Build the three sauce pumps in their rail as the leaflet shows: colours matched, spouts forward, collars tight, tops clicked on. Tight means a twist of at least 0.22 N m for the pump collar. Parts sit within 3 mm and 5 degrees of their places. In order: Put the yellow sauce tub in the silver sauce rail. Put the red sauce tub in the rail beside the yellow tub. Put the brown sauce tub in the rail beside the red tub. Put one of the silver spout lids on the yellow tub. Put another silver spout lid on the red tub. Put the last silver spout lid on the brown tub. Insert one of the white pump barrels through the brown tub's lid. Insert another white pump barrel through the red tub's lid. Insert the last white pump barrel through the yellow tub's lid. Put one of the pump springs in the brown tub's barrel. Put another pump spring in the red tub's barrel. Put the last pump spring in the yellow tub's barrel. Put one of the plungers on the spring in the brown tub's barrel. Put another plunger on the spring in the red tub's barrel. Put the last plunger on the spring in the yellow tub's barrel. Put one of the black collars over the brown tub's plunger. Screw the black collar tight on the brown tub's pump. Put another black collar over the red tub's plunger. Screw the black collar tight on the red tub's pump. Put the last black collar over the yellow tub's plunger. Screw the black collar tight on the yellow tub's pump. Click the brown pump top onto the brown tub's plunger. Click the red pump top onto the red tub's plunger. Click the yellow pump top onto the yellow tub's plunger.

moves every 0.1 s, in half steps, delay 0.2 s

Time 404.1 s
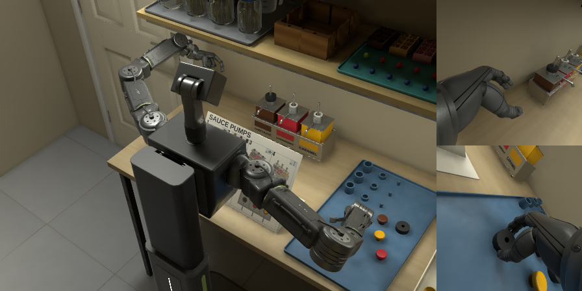C541 R590836529500600500518500598039t513513604i520566605m505565605r492534551l483533546e555758448 L479781700539577449420500440049t513492604i520430606m505430606r492466555l482467550e400752649

R503414540e509504507 Le503498501
R503416565498498501500r500500498l500501499
R504422586
R505432596500496500500
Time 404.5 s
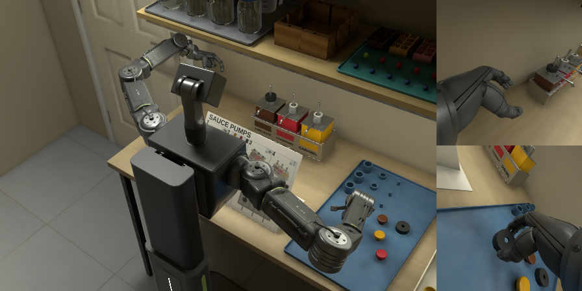C541 R591824533500600500518500598039t513513604i520566605m505565605r492534550l483533545e553758447 L479781700539577449420500440049t513492604i520430606m505430606r492466555l482467550e400752649

R504436597
R503436596r500501499l500501499
R503434596502498499500
R504432595
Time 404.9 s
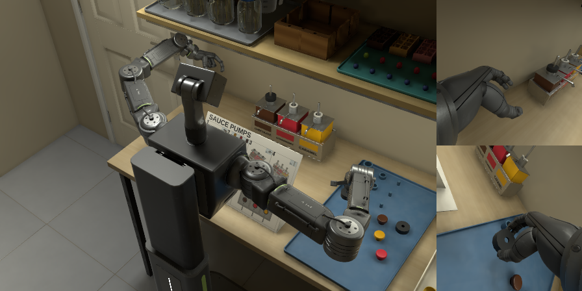C541 R592812549500600499516501599039t513513604i520566605m505564605r492534548l482534544e563758455 L479781700539577449420500440049t513492604i520430606m505430606r492466555l482467550e400752649

R504434597502496499500
R499436598r499501499
R488440598500496500500e552478588
R470448596500496500500e543476589
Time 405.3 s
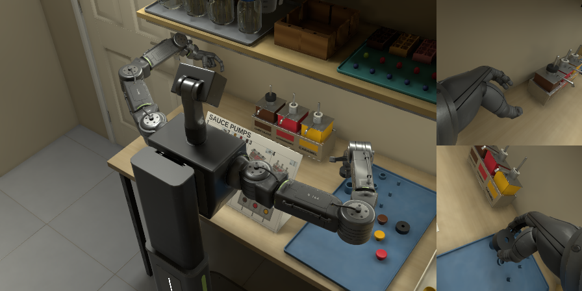C541 R593801565500600500515500599039t513513604i520566605m505564605r492535548l482535543e574757467 L479781700539577449420500440049t513492604i520430606m505430606r492466555l482467550e400752649

R458454594502494499500e538474589
R451460594502494499500e533476592
R449460595502492499500
R450462597
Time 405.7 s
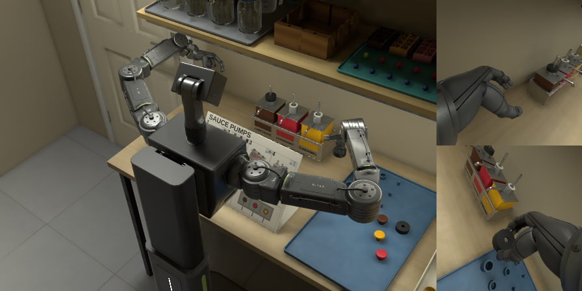C541 R588793582500600500512501599039t513513604i520566605m505564605r491536547l482535543e582753482 L479781700539577449420500440049t513492604i520430606m505430606r492466555l482467550e400751649

R451460598502492499500
R451460598
R451458598502492499500
R449458599502492499500e498468608
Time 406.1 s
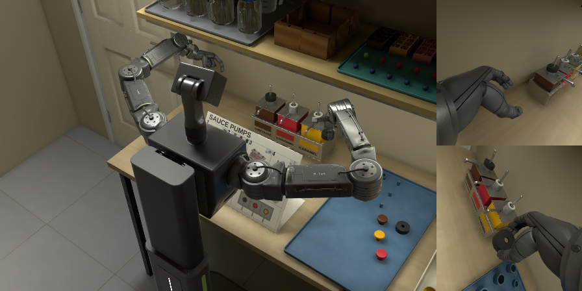C541 R580786599500600499508501600039t513513604i520566605m505564605r491536547l482535543e586749499 L479781700539577449420500440049t513492604i520430606m505430606r492466555l482467550e400751649

R449462599502490499500
R448470598501488502500
R448476598501486502500
R444480595503486501500
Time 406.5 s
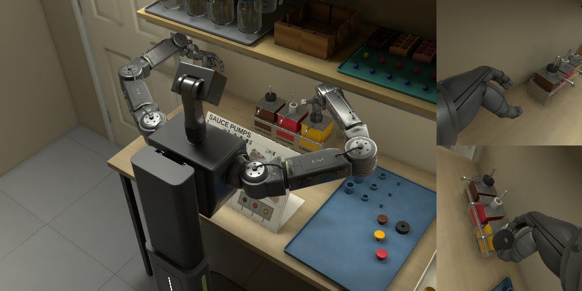C541 R572779616500600499503501600039t513513604i520566605m505564605r491536547l482535543e586744517 L479781700539577449420500440049t513492604i520430606m505430606r492466555l482467550e400751648

R444480595502484499500
R445482597502484499500e459490605
R454486596502482499500e455494601
R466492592502480499500e452500596
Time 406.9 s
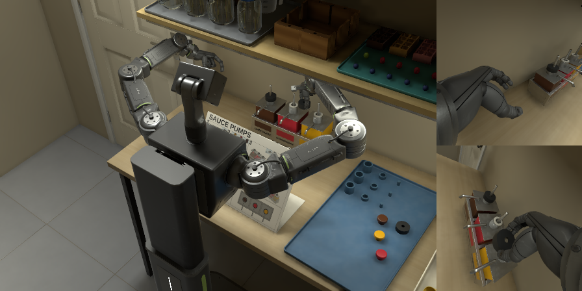C541 R563776633500600499494501600039t513513604i520566605m505564605r491536547l482535543e582742535 L479781700539577449420500440049t513492604i520430606m505430606r492466555l482467550e400751648

R478496580503480501500
R485500562503484501500
R491500540503490501500
R497502518
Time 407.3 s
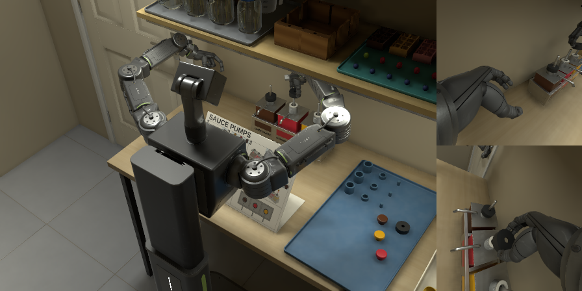C541 R557775648499600499483501599039t513513604i520566605m505564605r491536547l482535543e575741551 L479781700539577449420500440049t513492604i520430606m505430606r492466555l482467550e400751648

R500500504502498499500
hold
R501498497
R501498497502500499500
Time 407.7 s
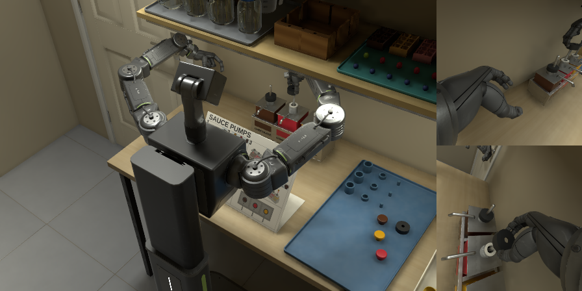C541 R556775652499600499480501598039t513513604i520566605m505564605r491536547l482535543e571742557 L479781700539577449420500440049t513492604i520430606m505430606r492466555l482467550e400751648

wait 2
R501500495
R502504496
R504508495502500499500
R505510497
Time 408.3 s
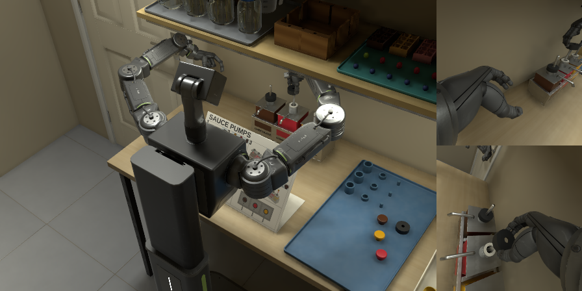C541 R556775653500600500479500598039t513513604i520566605m505564605r491536547l482535543e571742557 L479781700539576448420500440049t513492604i520430606m505430606r492466555l482467550e400751648

R504510495504500500500
R504510495
R504512495
R502512496
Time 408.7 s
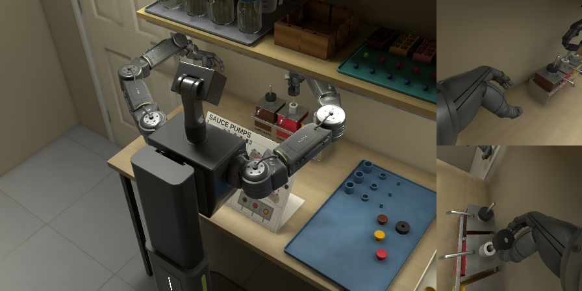C541 R557777653500600501479499598039t513513604i520566605m505564605r491536547l482535543e572743556 L479781700539576448420500440049t513492604i520430606m505430606r492466555l482467550e400751648

R500512496
R498512497
R500512496
R500512496
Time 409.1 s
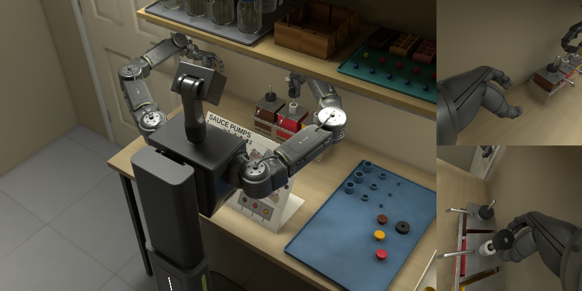C541 R557779652500600502479498598039t513513604i520566605m505564605r491536547l482535543e573745555 L479781700539576449420500440049t513492604i520430606m505430606r492466555l482467550e400751648

R500512496502496499500
R499512498502490499500
R499512498500484500500
R501512497500480500500
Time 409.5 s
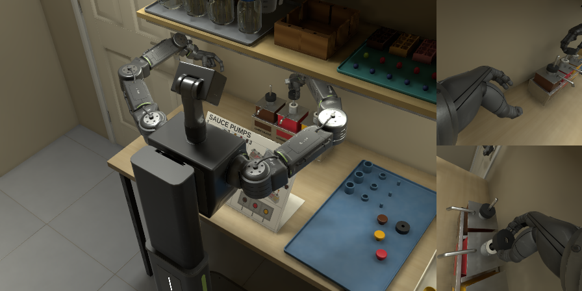C541 R557781652500600502479498598039t513513604i520566605m505564605r491536547l482535543e573746555 L479781700539576449420500440049t513492604i520430606m505430606r492466555l482467550e400751648

R500512496500478500500
R500512496500478500500
R500512496500478500500
R501512497500478500500
